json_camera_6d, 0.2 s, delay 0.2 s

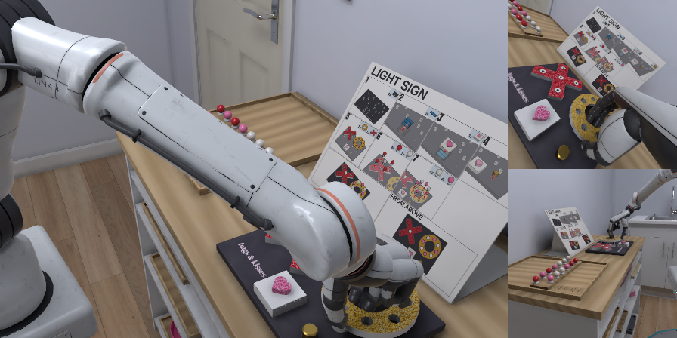R 149 215 739, 0 83 55, 67 -41 62, 38, tips 20 37 176, 34 96 178, 8 96 178, -15 61 79, -31 60 72. Base. Camera 639, 0 -84 -54
{"arm": {"position": [0.149, 0.215, 0.739], "rotation": [-0.740, -0.371, 0.560, 0.672, -0.410, 0.617], "gripper": 0.038, "thumb": [0.020, 0.037, 0.176], "index": [0.034, 0.096, 0.178], "middle": [0.008, 0.096, 0.178], "ring": [-0.015, 0.061, 0.079], "little": [-0.031, 0.060, 0.072]}, "base": [0.000, 0.000, 0.000]}

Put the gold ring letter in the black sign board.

{"arm": {"position": [0.149, 0.216, 0.741], "rotation": [-0.740, -0.371, 0.560, 0.672, -0.411, 0.616], "gripper": 0.023, "thumb": [0.021, 0.052, 0.173], "index": [0.033, 0.089, 0.176], "middle": [0.008, 0.088, 0.175], "ring": [-0.015, 0.061, 0.079], "little": [-0.031, 0.060, 0.072]}, "base": [0.000, 0.000, 0.000]}
